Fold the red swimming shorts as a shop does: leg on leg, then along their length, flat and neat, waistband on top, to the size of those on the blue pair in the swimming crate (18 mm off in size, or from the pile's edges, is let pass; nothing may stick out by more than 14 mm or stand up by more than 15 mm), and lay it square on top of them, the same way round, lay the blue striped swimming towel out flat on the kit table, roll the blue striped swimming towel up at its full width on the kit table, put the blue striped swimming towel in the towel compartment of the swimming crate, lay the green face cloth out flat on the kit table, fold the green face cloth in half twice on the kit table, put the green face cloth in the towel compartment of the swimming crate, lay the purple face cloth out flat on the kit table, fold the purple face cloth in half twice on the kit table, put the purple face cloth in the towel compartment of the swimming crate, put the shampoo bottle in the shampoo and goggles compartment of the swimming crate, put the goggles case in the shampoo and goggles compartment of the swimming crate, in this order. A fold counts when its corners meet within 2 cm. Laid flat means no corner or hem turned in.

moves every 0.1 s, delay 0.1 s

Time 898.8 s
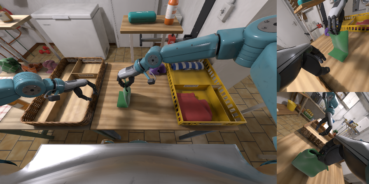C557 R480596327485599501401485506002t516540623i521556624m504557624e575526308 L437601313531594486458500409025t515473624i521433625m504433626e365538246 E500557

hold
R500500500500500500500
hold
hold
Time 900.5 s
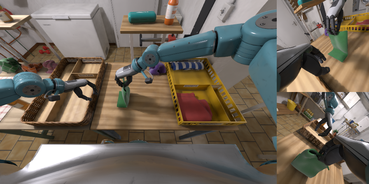C557 R479595327486599501401486507002t516540623i521556624m504557624e573525308 L437601313531594486458500409025t515473624i521433625m504433626e365538246 E500557

R490484500500500497500
R489482500500500497500
R491485500499500497500
R493488501499500497500
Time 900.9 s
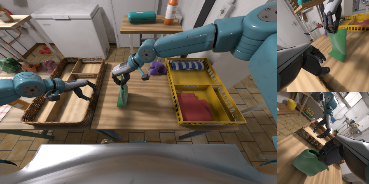C557 R476591327489599501401489506002t516540623i521556624m504557624e570521309 L437601313531594486458500409025t515473624i521433625m504433626e365538246 E500557

R495492500500500497500
hold
hold
hold
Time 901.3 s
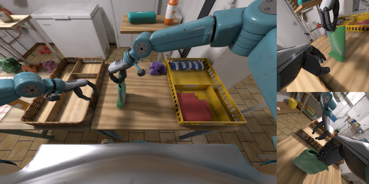C557 R474587327493600500400493507002t516540623i521556624m504557624e567518309 L437601313531594486458500409025t515473624i521433625m504433626e365538246 E500557

hold
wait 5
R509507500 L496499498501500499500
R518515500500500501500 L491499497502501499500
R522519500500500503500e521509498 L489499495502501499500
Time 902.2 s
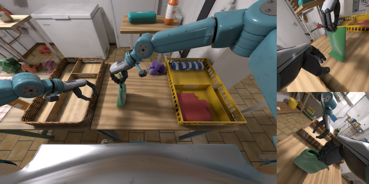C557 R476589327493600500400493507002t516540623i521556624m504557624e568519308 L436601313532594487458502409025t515473624i521433625m504433626e365537245 E500557

R522519500500500503500e519511498 L490499496502502499500
R521519500500500502500 L490499496502502498500
R521520500500500502500 L490500496502501498500
R521521499500500502500 L490500496502501499500
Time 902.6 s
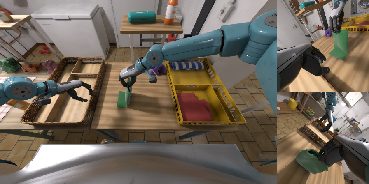C557 R485597327489599501401489507002t516540623i521556624m504557624e577524308 L432601311534594489456505410025t515473624i521433625m504433626e364535241 E500557

R520521500500500502500 L490499496502501499500
R518523500 L491499497503502499500
R516524500500499501500 L492499497503502499500
R513522500500498500500 L493499497502501498500
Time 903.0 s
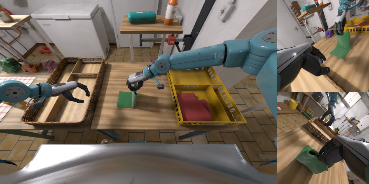C557 R493607327486599501401486507002t516540623i521556624m504557624e584532306 L428601310535593492454510412025t515473624i521433625m504433626e363532237 E500557

R510518500 L493500497502501498500
R501512500500499497500e493499503 L493500497502501499500
R493506500500500493500e481488508 L493500498502501499500
R486502501500500492500e473484510 L494499499502501499500
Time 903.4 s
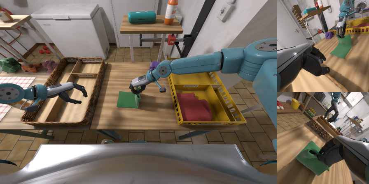C557 R495613327491600500401491505002t516540623i521556624m504557624e583536306 L424600308537593495453514413025t515473624i521433625m504433626e363530233 E500557

R482501501500500492500e470486509 L495499499503502499500
R480502501500500492500e467489508 L497500498502502498500
R479502501500500492500 L497500498502501498500
R480504501500500491500 L498500499502501499500
